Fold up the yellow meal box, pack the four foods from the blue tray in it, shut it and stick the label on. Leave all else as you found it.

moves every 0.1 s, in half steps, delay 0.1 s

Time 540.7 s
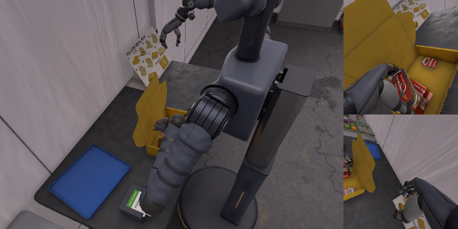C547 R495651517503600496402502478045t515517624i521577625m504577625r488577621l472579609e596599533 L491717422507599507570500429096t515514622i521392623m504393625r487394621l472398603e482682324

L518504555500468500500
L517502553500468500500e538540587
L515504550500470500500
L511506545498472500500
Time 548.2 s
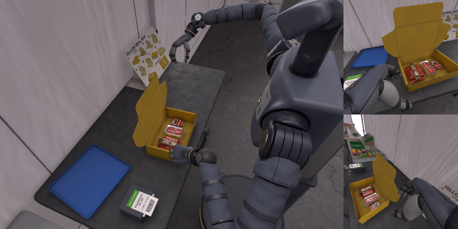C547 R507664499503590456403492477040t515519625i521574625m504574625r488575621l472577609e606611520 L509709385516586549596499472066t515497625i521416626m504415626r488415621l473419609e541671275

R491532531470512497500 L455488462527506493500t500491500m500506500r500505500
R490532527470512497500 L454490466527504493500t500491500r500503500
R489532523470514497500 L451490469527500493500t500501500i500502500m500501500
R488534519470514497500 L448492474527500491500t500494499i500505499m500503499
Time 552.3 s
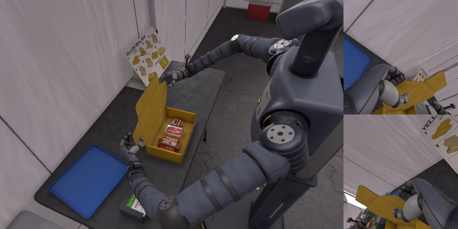C547 R485696489468500405406509532040t515519624i521574625m504574625r488575621l472577609e583648511 L454696400533501595594491468041t515481625i521425625m504425625r488425621l473423609e499647299

L500500502
hold
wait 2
Rt500504500i500496500m500496500r500496500l501495500 Lt500495500i500503500m500504500r500504500l500503500
Rt500505500i500495500m500495500 Li500504500m500505500r500505500l500504500
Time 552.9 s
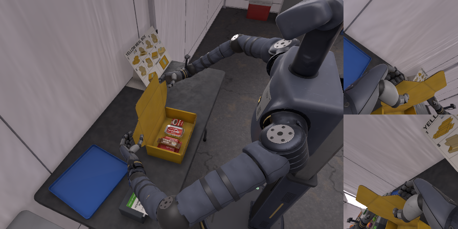C547 R485696488468500405406509532039t515520624i521574625m504574625r488574621l472576609e583648511 L454696401532501595594491468039t515480625i521426625m504426625r488426621l473423609e499648299

Rt500505500r500496500l500495500 Lt500495500r500505500l500504500
Rt500504500i500495500m500495500r500496500l500495500 Lt500495500i500504500m500505500r500505500l500504500
Rt500504500i500495500m500495500r500496500l500495500 Lt500496500i500504500m500505500r500505500l500504500
Rt500504500m500495500r500496500l500495500 Lt500496500r500505500l500504500
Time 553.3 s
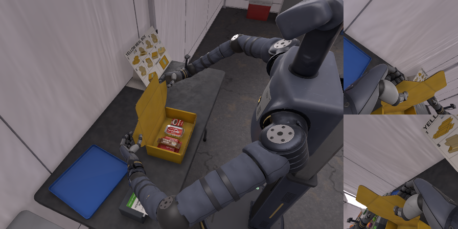C547 R485696488468500405406509532028t515525624i521568625m504568625r488570621l472570609e583648511 L454696401532501595594491468028t515474625i521430625m504432625r488432621l473428609e499648299

Rt500504500i500495500m500495500r500496500l500495500 Lt500495500i500504500m500505500r500505500l500505500
Rt500504500i500495500m500495500r500496500l500495500 Li500504500m500505500r500505500l500505500
Rt500504500i500495500m500495500r500496500l500495500 Lt499496500m500505500r500505500l500505500
Rt500504500i500495500m500495500r500496500l500495500 Lt499495500i500504500m500505500r500505500l500505500
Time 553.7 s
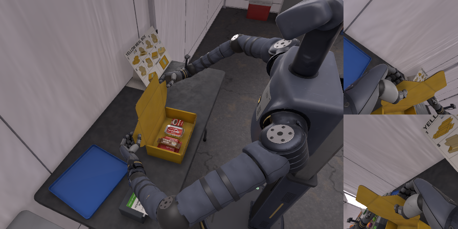C547 R485696488468500405406509532017t515530624i521562625m504562625r488565621l472564609e583648511 L454696401532501595594491468018t516469625i521435625m504438625r488438622l473434609e499648299

Rt500505500i500495500m500495500r500496500l500495500 Lt500495500i500504500m500505500r500505500l500505500
Rt500505500i500495500m500495500r500496500l500495500 Lt500495500i500504500m500505500r500505500l500506500
Rt500505500i500495500m500495500r500496500l500495500 Lt500495500i500504500m500505500r500505500l500506500
Rt500505500i500495500m500495500r500496500l500495500 Lt500495500i500504500m500505500r500505500l500506500
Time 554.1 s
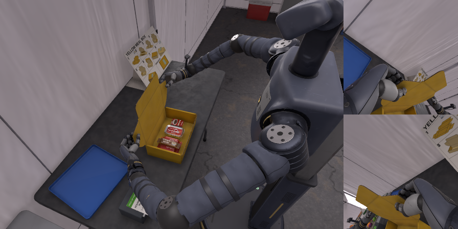C547 R485696488468500405406509532006t515535624i521556626m504556625r488560621l472558609e583648511 L454696401532501595594491468007t515464625i521440625m504444625r488444622l472440609e499648299

Rt500505500i500495500m500500499r500496500 Lt500498500i500504500m500505500r500504500l500506500
Rt500505500m500501500r500496500 Lt500500499i500504500
Rt501509497i499495498m500497499r500491500l500495500 Li500504500m500500499r500500499
Rt502518492i499490495m500493498 Li500505500
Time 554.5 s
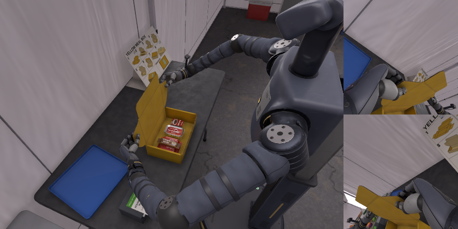C547 R485696489468500405406509532001t515538625i521553626m504555625r488555621l472553609e583648511 L454696401532501595594491468003t515464625i521444625m504448626r487448622l472447610e499647299

Rt503525488i498486493m500491496r500495499l501496499 Lm500501499r500501500
Rt503526488i499487494m500494497r501496498 Lt501489497i500503498m500504499r500501500l500503500
Rt503527488m501494497r501496498 Lt502480493i499507496m501507498r501502499
Rt503526488l501499500 Lt503474489i499510495m501508497r501504498
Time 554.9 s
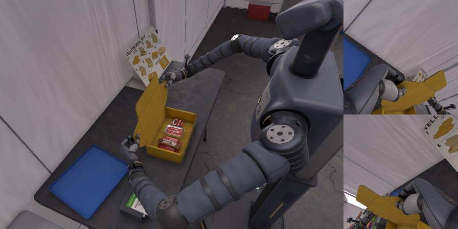C547 R485696488468500405406508532000t515539624i520551625m503552625r487551622l472550609e583648511 L454696401532501595594491468000t515462624i521448625m504448625r487448622l472449610e499648299

Ri499487494r500497499l501500500 Li499511495m501508496l501502499
Lr500503499
Lm500509496
hold
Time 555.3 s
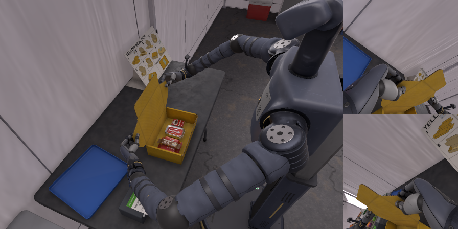C547 R485696488468500405406509532000t516539624i522552625m505552625r487551622l472550609e583648511 L454697401532501595594492468000t515461624i521448624m504448625r488448621l472450609e499648299

Rr501496498
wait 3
R502496500 L501500498
hold
hold
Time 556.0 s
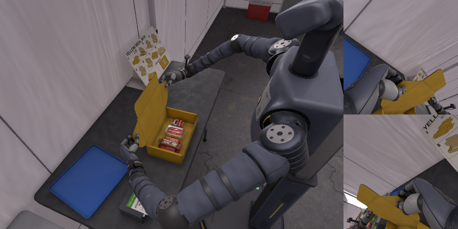C547 R485696488468500405406509532000t516539624i522552625m505552625r487551622l472550609e583648511 L454696401532501595594492468000t515461624i521448624m503448626r487448621l472450609e499648299

hold
R506496499500510500500 L507498496500492498500t502477490m502509495
R512496497500522500500 L513498495498482499500
R516496496502528500500 L516496496498474500500
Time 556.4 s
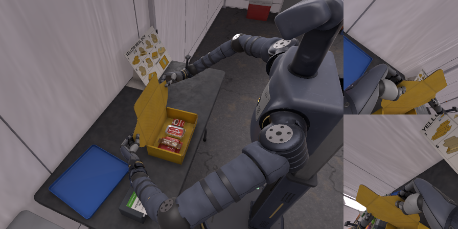C547 R485696488460500408409509540000t516539624i522552625m505552625r487551622l472550609e588647513 L455697401526501596596491474000t515461624i521448624m504449625r487449621l472450609e502649296

R515496494502532500500 L514496497498470500500
R515498492502534500500 L516498496498466500500e546544470
R514500490501536498500 L517498496498464500500
R514498488501536498500t502524489i497485494 L520496497498464500500
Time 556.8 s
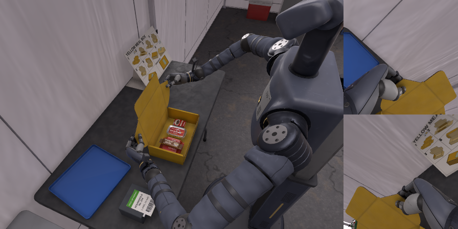C547 R487695487438503421422508562000t516540624i523552625m505552625r487551621l472551609e600650514 L457696400502503600600492498000t515461624i521448625m504449625r488449621l472449609e511658289

R515496486504536499500 L520496499498464500500
R515496486502536500500 L521498501496462501500
R515498486502536500500 L520498505496462501500
R515498484502538500500 L520498507498462500500
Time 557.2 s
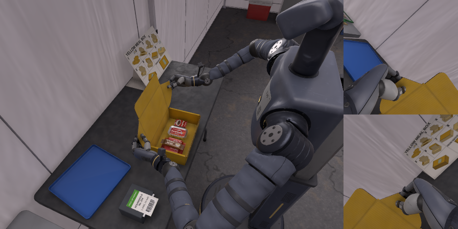C547 R490695486422505438438507578000t515540624i520553626m505552625r487551621l472552610e609655511 L460696399478505597597493522000t515460624i521447625m504449625r488449621l472449610e515663288

R514500482502538500500 L520498507498464500500
R512500481502536500500 L518498508498464500500
R510500481502534500500e486526485 L519498510500466500500
R508500482500532500500 L517498510500468500500i499511495l502503499
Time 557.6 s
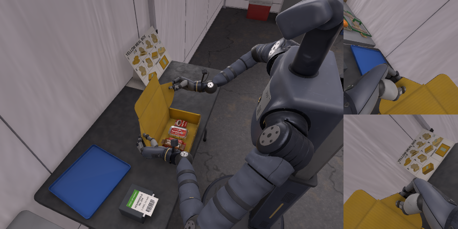C547 R492695483408507461461505592000t515540624i520553626m505552625r487551621l472552610e612661508 L463696400453508588588495547000t515460624i521447625m504449625r488449621l472448610e517670294

R506498482500530500500 L517498512500472502500
R506498482500524500500 L515498511500478502500e502526543
R504500484498516500500 L511498510502482500500
R500500490498510500500 L506498509502490500500m501510494
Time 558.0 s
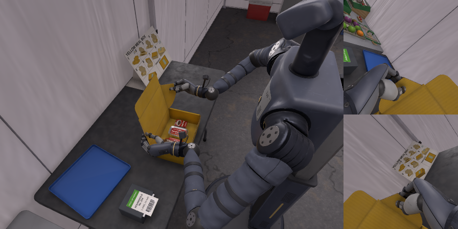C547 R494694481403508479479504598000t515540624i520553626m505552625r487551622l472552610e609666505 L466695400438508578578496563000t515460624i521447625m504449625r487449621l473448610e519677302

hold
Rt502524490m500495498r501495498l499497499
L499500504
Rt502521491i500487494 L501500504t501480492i499508497m500509495r500501500l500503499
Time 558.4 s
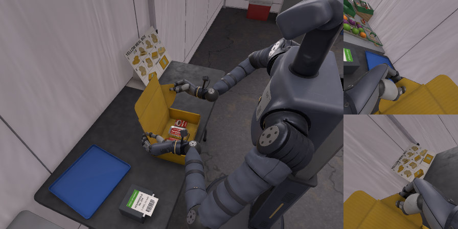C547 R494694480402509482482504598000t515540624i520552626m504552625r487551622l472552610e609668504 L466695401436509576576496565000t516460624i521447625m505449625r487449621l473448610e519678304

R501502496t501518493i500489496m500496499r501496498 L509498504502496500500t500484494i499507498m499508496
R504504493499502502500t501516494i500490496m500497499 L518496506502492500500t500486495i500506498
R505502488499506502500t501514495i500492497m500498499r501497498 L521496509502490501500t500488496i500505498m500508496
R506502482500512500500t500513496 L517498512502488501500t500489496i500504498m501507496
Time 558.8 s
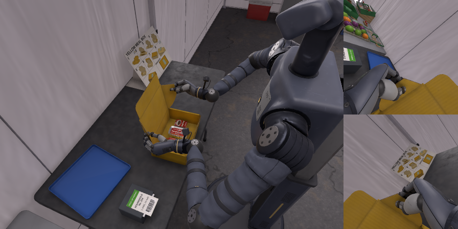C547 R495694480402508483483503598000t515539624i520552626m504552626r488551622l471552610e609668503 L468695401433509574574496568000t515461624i521447625m503449625r487448622l472448610e520680306

R505502478500514500500t500512496r500498499 L516498515500486502500t500490496i500503498
R502502477500514500500t500511496i500493497m500498499 L516498515500486502500t500490497i500503499
R502502477498512500500 L514498515502488500500t500491497
R501502479498508500500t500510496 L514498515502492500500i499502499
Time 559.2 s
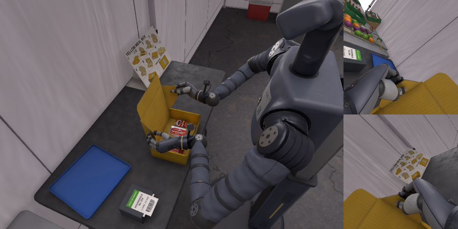C547 R496694476401508492492503600000t515539624i521552626m504552625r488552621l471551609e607673500 L471695403426509566566497575000t515461624i521447625m504448625r487448622l472450609e523684312

R499504480500506500500t500510497i500494498m500499500l500499500 L513498517500494502500
R499504478500506500500 L511500518500496502500l500501500
R497504480 L511500518
R496504483m500498499l501499500 L508500516502498500500
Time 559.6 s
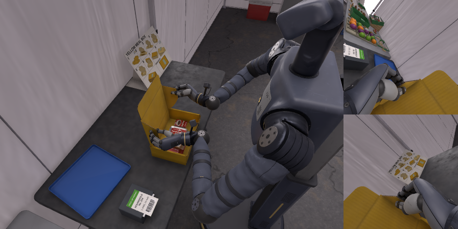C547 R497694472400509497497503600000t515538625i522552626m504553626r487552621l472550609e605677495 L474695406423509563563497578000t515462624i520447624m504448625r487448622l473451609e525686318

R496506484 L506502517e497502519
R495506487 L506502517500500502500
R493506489 L504502516
R491506490500500500500 L502502516
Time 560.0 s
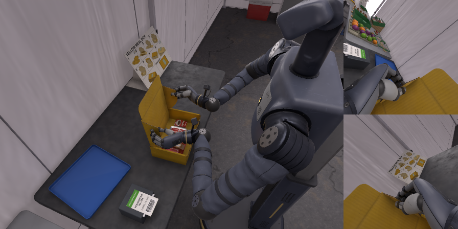C547 R497694470400509498498503600000t515538625i522553626m504554626r487552622l473549609e604678494 L475695407421509561561498579000t515462624i521446625m504446625r487448622l473451609e524687320

hold
Lt500492497m500508496
hold
Rt499510497
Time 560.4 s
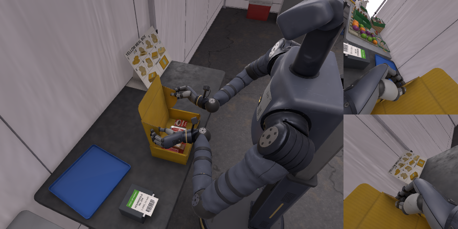C547 R496695470400509499499502600000t515538625i522553626m504554626r487552622l473549609e604679494 L475695407421509561561498579001t515462624i521446625m504446625r487447622l473451609e525687321

Rm500496499 Lm501509497
R494506493498498500500
R498506490498500500500 L505504511502500500500
R501508487498502500500 L509504512502498500500
R504508484500504500500 L514504513502496501500
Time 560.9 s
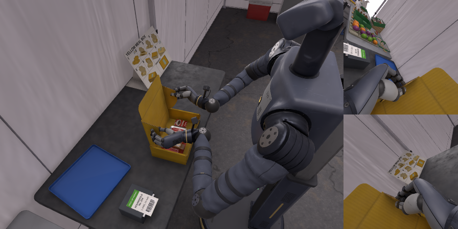C547 R496695470400509500500502600001t515538625i522553626m503554626r487552622l473549609e604680493 L475695407421509560560498580001t515462624i521446625m504446626r487447622l473451609e525687322

R508510484500504500500e493508489 L517506512502496501500
R512512483500504500500 L523508509502498500500
R516512484500504500500 L529510507502498500500e525516510
R520514483498504500500 L530510505502496500500e532520511
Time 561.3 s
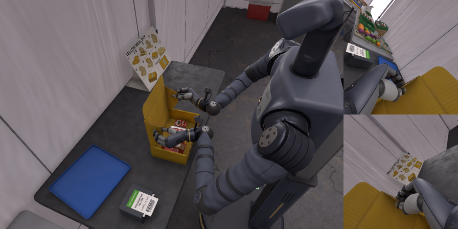C547 R499696468400509505505502600001t514538625i522554626m503554627r487553622l473549609e603681491 L478696407418509556556498583002t514462624i521446625m504445626r487447622l473451609e527689324

R520516483498504500500t502510497m501495497 L530512503500496500500e531518507
R521516484 L527512501e529514501
R522516488 L527514501e530512497
R520516489 L527514500e528512495
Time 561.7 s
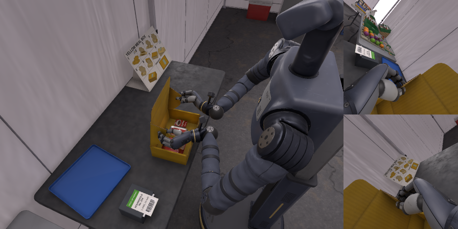C547 R504698466401508509509502600001t513538625i522554626m504555627r487552622l473549609e605684488 L484698406415509553553499585002t513462624i521445625m504445627r487447622l473451609e534693325

R518518489t504510497i498492497 L525516500t502493498i500504499m501510495e525512494
R514516490 L521516501e519508495
R510516491 L515514502
R504512493 L509508504
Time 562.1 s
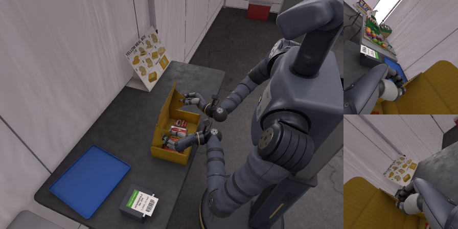C547 R508701464401508508509502600001t514539625i521554626m504554626r487552622l473549609e608684488 L488701405415509553553498585002t514462624i521445625m505445627r487448622l473451609e539695324

hold
hold
R500506494 L505504505
R504510493 L507508504
